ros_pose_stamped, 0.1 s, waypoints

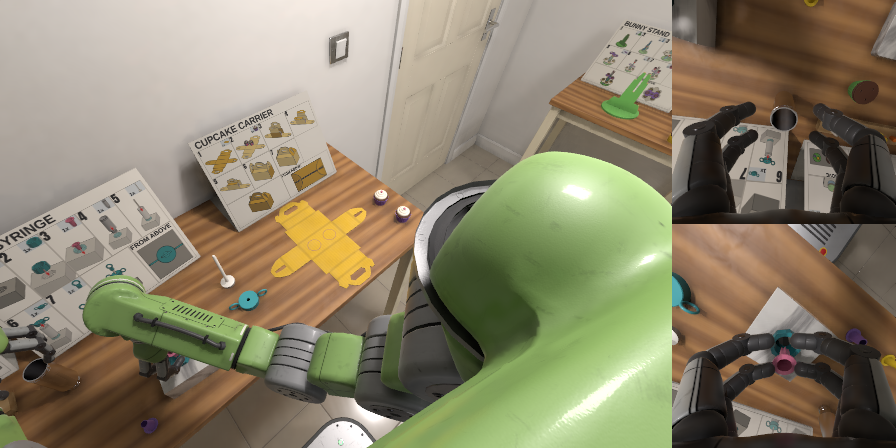R 476 64 95, -1 0 -100, -56 83 0, 14, tips 18 -16 129, 18 14 128, -18 19 130, -18 -18 131. L 607 288 175, 0 0 -100, -17 98 0, 63, tips 19 40 147, 18 -40 146, -18 -40 147, -18 40 147. Base. Camera 91 -49 822, 46 -42 -79, -67 -74 0
right_pose: {position: {x: 0.4763, y: 0.0643, z: 0.0951}, orientation: {x: 0.291, y: -0.957, z: 0.001, w: 0.003}}
right_gripper: {position: 0.0144}
right_thumb: {thumb_x: 0.0184, thumb_y: -0.0165, thumb_z: 0.1290}
right_index: {index_x: 0.0184, index_y: 0.0139, index_z: 0.1283}
right_middle: {middle_x: -0.0184, middle_y: 0.0187, middle_z: 0.1302}
right_ring: {ring_x: -0.0184, ring_y: -0.0182, ring_z: 0.1305}
left_pose: {position: {x: 0.6068, y: 0.2879, z: 0.1749}, orientation: {x: -0.087, y: 0.996, z: -0.001, w: 0.001}}
left_gripper: {position: 0.0634}
left_thumb: {thumb_x: 0.0187, thumb_y: 0.0398, thumb_z: 0.1466}
left_index: {index_x: 0.0184, index_y: -0.0396, index_z: 0.1464}
left_middle: {middle_x: -0.0184, middle_y: -0.0396, middle_z: 0.1467}
left_ring: {ring_x: -0.0184, ring_y: 0.0396, ring_z: 0.1469}
base: {forward: 0.0000, left: 0.0000, turn_left: 0.000}

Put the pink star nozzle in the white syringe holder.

right_pose: {position: {x: 0.4710, y: 0.0624, z: 0.0765}, orientation: {x: 0.289, y: -0.957, z: -0.007, w: 0.004}}
right_gripper: {position: 0.0145}
right_index: {index_x: 0.0184, index_y: 0.0139, index_z: 0.1284}
right_middle: {middle_x: -0.0184, middle_y: 0.0136, middle_z: 0.1287}
right_ring: {ring_x: -0.0184, ring_y: -0.0141, ring_z: 0.1279}
left_pose: {position: {x: 0.6068, y: 0.2886, z: 0.1749}, orientation: {x: -0.085, y: 0.996, z: -0.008, w: 0.003}}
left_gripper: {position: 0.0635}
left_thumb: {thumb_x: 0.0187, thumb_y: 0.0399, thumb_z: 0.1466}
left_index: {index_x: 0.0184, index_y: -0.0397, index_z: 0.1465}
left_middle: {middle_x: -0.0184, middle_y: -0.0404, middle_z: 0.1466}
left_ring: {ring_x: -0.0184, ring_y: 0.0398, ring_z: 0.1469}
base: {forward: 0.0000, left: -0.0001, turn_left: 0.000}
